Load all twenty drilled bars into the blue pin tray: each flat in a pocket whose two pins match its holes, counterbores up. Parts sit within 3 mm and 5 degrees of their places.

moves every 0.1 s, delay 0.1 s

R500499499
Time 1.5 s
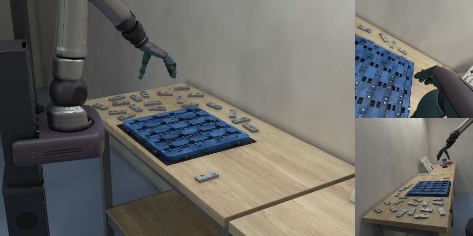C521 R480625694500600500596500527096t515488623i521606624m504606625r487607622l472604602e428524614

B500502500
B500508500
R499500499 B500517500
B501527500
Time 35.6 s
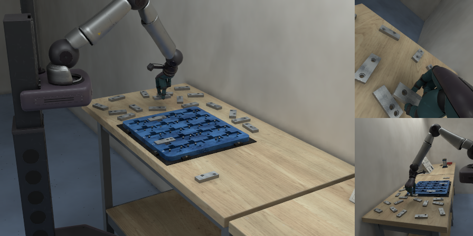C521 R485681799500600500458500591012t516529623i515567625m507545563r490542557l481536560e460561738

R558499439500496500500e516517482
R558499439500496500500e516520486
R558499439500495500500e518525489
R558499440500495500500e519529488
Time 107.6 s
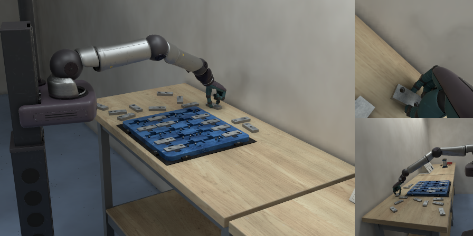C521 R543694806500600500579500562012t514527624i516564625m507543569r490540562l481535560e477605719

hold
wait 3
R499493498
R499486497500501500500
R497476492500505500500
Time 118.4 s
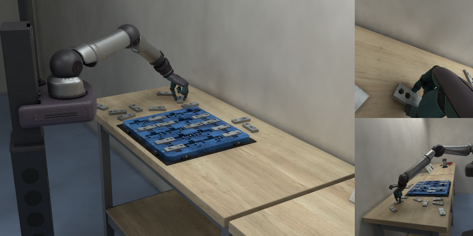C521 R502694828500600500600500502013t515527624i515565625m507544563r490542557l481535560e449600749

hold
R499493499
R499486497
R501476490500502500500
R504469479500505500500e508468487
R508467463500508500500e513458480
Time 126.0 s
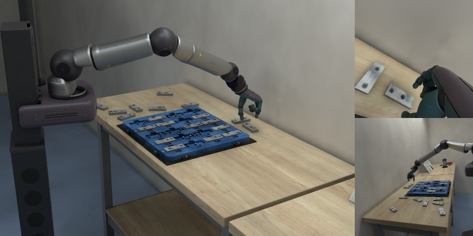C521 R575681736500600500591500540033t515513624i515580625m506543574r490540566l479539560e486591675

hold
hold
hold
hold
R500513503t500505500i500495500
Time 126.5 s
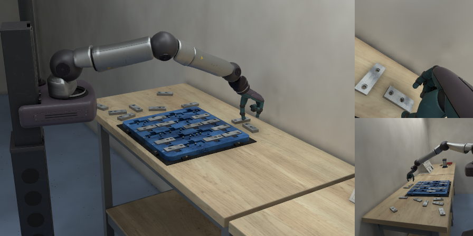C521 R576681737500600500591500542033t515513624i515580625m506543574r490540566l479539560e487593674

R502526506
R502534506i500495500
R501533505t500504500i500495500
R500524502i500495500
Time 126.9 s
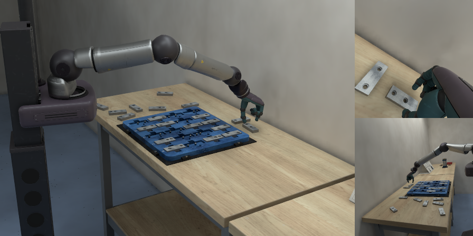C521 R576688738499600500591500543026t515518624i515575625m506543574r490540566l479539560e488599677

R499516501t500503500i500495500
Rt500503500i500495500
Rt500504500i500495500
Ri500495500
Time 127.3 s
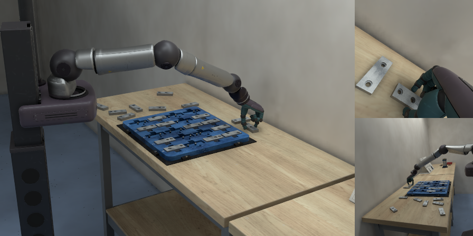C521 R577694739500600500591500542020t516522624i515569625m506543574r490540566l479539560e488602678

R499500499t500504500i500495500
Rt499504500i500494500
Rt499500500i500497499
Rt501517496i503482494m500500499r500500498l500500498
Rt504533488i506467485m500500497r500500497l501500497
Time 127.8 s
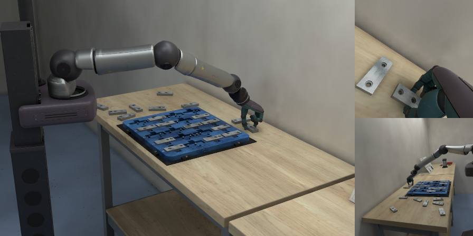C521 R577694739500600500591500542016t515524625i515566626m506543574r490540566l479539560e488602678

Rt505540482i507463480l503496501
Rl503497501
Rt504538483i507463481l502497502
Rl502498503
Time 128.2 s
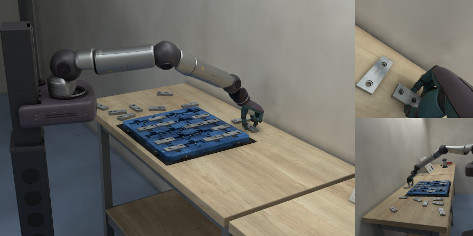C521 R577694739500600500591500542013t515526624i516564625m506543571r490540564l481535560e488602678

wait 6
R499494499
R498487499500501500500
R491476496500505500500
R482468492500510500500
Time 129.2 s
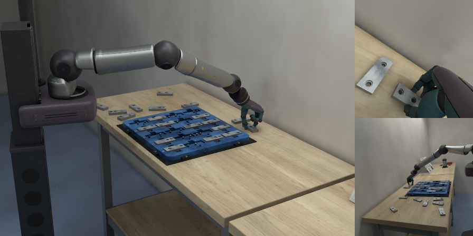C521 R577692739500600500591500542013t515526624i515564625m506543571r490540564l481534562e488599678

R468467485500519500500e483432511
R455471479500526500500e474421526
R444481472500533500500e466422542
R439488467500537500500e461431551
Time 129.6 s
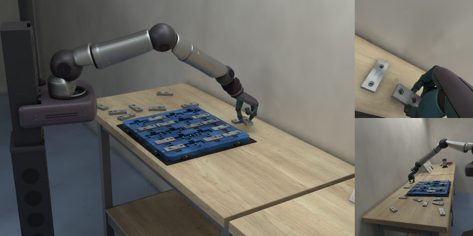C521 R567683735500600500597500524012t515527624i515564625m506543571r490540564l481534562e481577684

R434494464500540500500e459443552
R430496462500543500500e461454546
R427497461499545500500e464463537
R425498460499546500500e468471528
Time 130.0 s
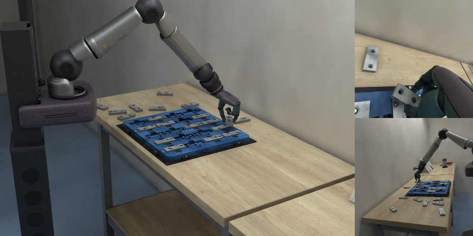C521 R547682725500600501599501483013t515526624i515564625m506543571r490540564l481534562e469560699

R424499461499546500500e473476520
R423500461499546500500e477480514
R427501464499543500500e482485510
R433503467499539501500
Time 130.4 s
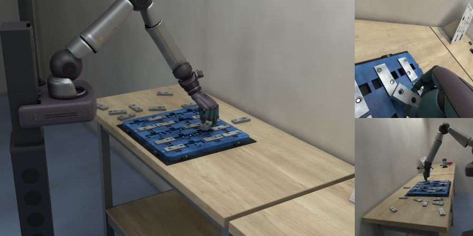C521 R528681715500600501583500444013t515526624i515564625m506543571r490540564l481534562e462554704

R445507473499532501500
R459511480499524501500
R473512487499516501500
hold
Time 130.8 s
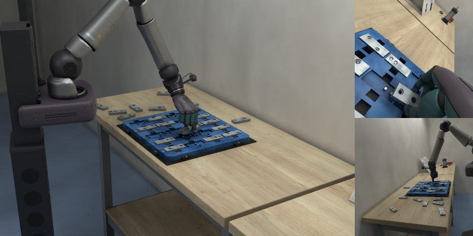C521 R509683705501600501556500417013t515526624i515564625m506543571r490540564l481534562e459552706

hold
hold
hold
hold
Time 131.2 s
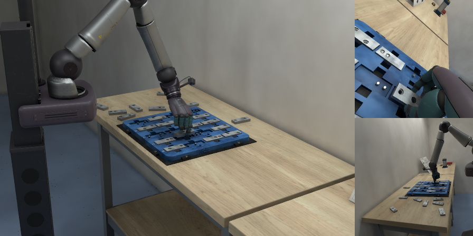C521 R506685704500600500551500414013t515526624i515564625m506543571r490540564l481534562e459553707

R499502499
R499504500500501500500
R499505500
R500505500
R500506499
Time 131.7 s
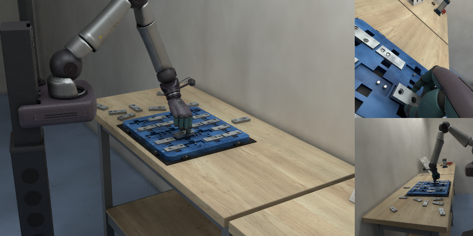C521 R506686705500600500550500414013t515526624i515564625m506543571r490540564l481534562e460554708

R500506499
R499507499
R499507499
R499506499
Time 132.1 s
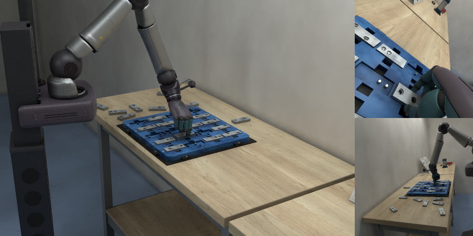C521 R506688704500600500550500414013t515526624i515564625m506543571r490540564l481534562e461555709

hold
hold
hold
hold
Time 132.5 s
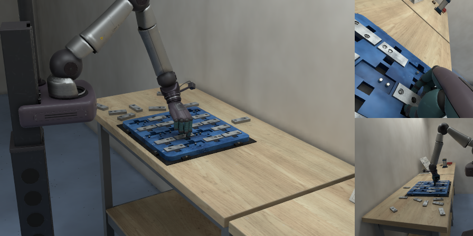C521 R506690704500600500550500414013t515526624i515565625m506543571r490540564l481534562e462556709

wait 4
R499501498t502520494i503480493l500500501
Rt500501500i500499500l500501500
Rt500498500i500502500l501500500
R499499499t500497500i500504500l501500500
R499495499t500491500i500510500m500500501r500500501l500501500
R499489500t500486500i500516500m500500502
R495482506501496500500t500490500i500511500r500500502l499503498
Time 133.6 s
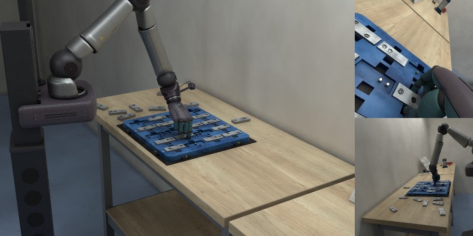C521 R506690704500600500550500414022t515520624i516572625m506543571r490540564l480534562e461556709

R489477516501492500500t500492500i500508500m500500502l500502499e484482495
R480478531501484500500i499504500l500502500e479481502
R472483544500477500500t499500500i499500500m500500501l500503499e475483510
R464489556500471500500t500502500e474487519
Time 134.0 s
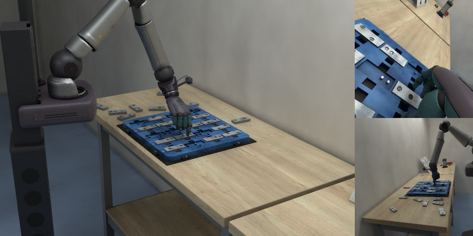C521 R503683710500600500558500419036t515511624i515582625m506543574r490540566l479537561e455550709

R459494565500466500500i500499500e473492524
R456497570500464500500e474494526
R454499572500463500500e474497526
R454500573500462500500e476499525
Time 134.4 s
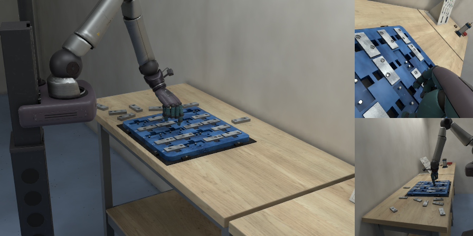C521 R491681730500600500583500443034t515513624i515581625m506543574r490540566l479539560e447548716

R453500572500462500500e477501524
R453499573501462500500e479502522
R453499573501462500500
R454499573501462500500
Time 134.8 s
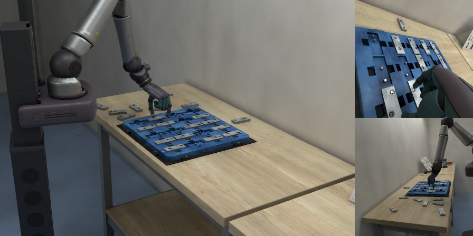C521 R479682749500600499597500475034t515513624i515581625m506543574r490540566l479539560e442548722

R454499573501462500500
R454499572501462500500
R454499572501463500500
R457499566500465500500
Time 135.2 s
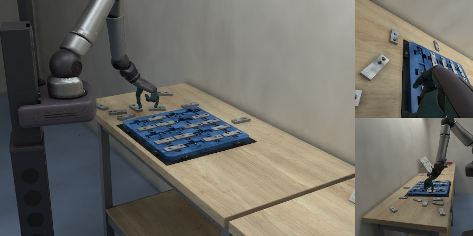C521 R463682775500600500598500520034t515513624i515581625m506543574r490540566l479539560e436550729

R462499558500470500500
R471499544501476500500
R479499531501483500500
R488499518
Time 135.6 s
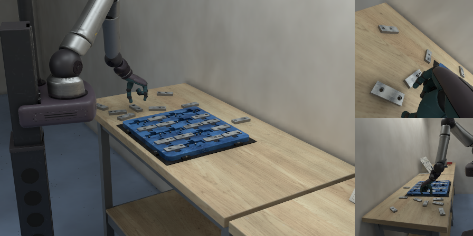C521 R453682791500600499588500547034t515513624i515581625m506543574r490540566l479539560e434552733

hold
hold
hold
R499499499
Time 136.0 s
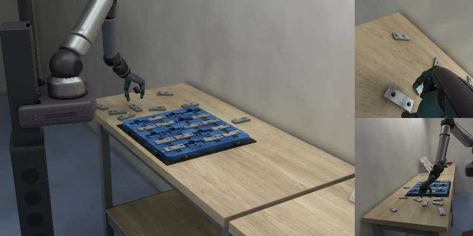C521 R450682796500600500584500555034t515513624i515581625m506543574r490540566l479539560e433553734

hold
R499501499t500505500i500495500
R500512502
R501525505i500495500
R501532506t500504500i500495500
R500532505i500495500
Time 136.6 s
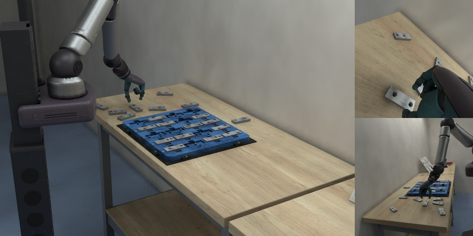C521 R450684796500600500584500555027t515518624i515576625m506543574r490540566l479539560e434555736

R500524502t500503500i500495500
R499515500t500504500i500495500
R499508499i500495500
Rt500504500i500495500
